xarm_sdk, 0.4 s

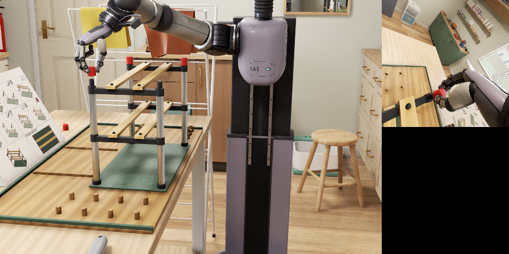R 640 -418 335, 2 -5 -100, 55 -83 5, 13, tips 13 25 104, 19 49 105, 6 51 105, -8 36 47. Base. Camera 1911 52 556, -95 -16 -27, -16 99 0
arm.set_servo_cartesian([640.0, -418.0, 334.5, 177.0, 0.7, 33.4])
arm.set_gripper_position(139)
arm.move_thumb(13.0, 24.5, 103.9)
arm.move_index(19.4, 49.5, 104.7)
arm.move_middle(5.8, 51.2, 105.0)
arm.move_ring(-8.4, 36.4, 46.7)
base.move(0.0, 0.0, 0.0)

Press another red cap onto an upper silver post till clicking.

arm.set_servo_cartesian([640.0, -418.8, 325.1, 176.9, 0.7, 33.4])
arm.set_gripper_position(3)
arm.move_thumb(14.0, 42.0, 97.9)
arm.move_index(18.7, 42.6, 102.0)
arm.move_middle(5.0, 41.2, 100.2)
arm.move_ring(-8.3, 35.9, 47.0)
